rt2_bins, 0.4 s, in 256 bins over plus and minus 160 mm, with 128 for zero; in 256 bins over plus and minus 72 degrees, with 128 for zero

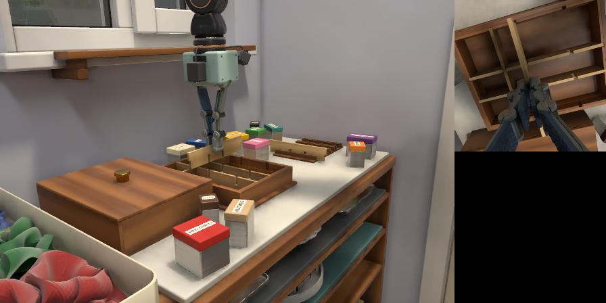R 616 111 889, -1 -1 -100, -100 0 1, 4. Camera 112 670 1080, 62 -74 -27, -77 -64 -3

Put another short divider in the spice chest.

0 128 128 125 128 128 128 255
